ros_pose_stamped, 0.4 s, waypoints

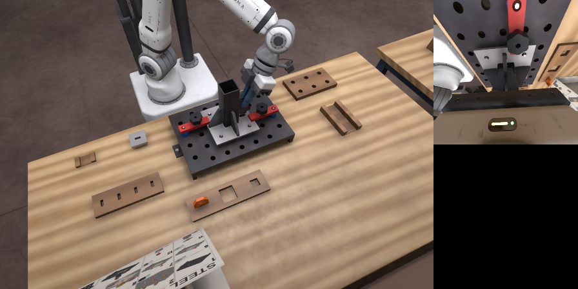R 408 192 910, 0 -42 -91, 100 0 0, 7. Base. Camera 909 -76 1522, -53 17 -83, 38 92 -5
pose: {position: {x: 0.4084, y: 0.1921, z: 0.9101}, orientation: {x: 0.691, y: 0.689, z: -0.153, w: 0.153}}
gripper: {position: 0.0074}
base: {forward: 0.0000, left: 0.0000, turn_left: 0.000}

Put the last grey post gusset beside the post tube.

pose: {position: {x: 0.4093, y: 0.1896, z: 0.9069}, orientation: {x: 0.688, y: 0.693, z: -0.153, w: 0.154}}
gripper: {position: 0.0004}
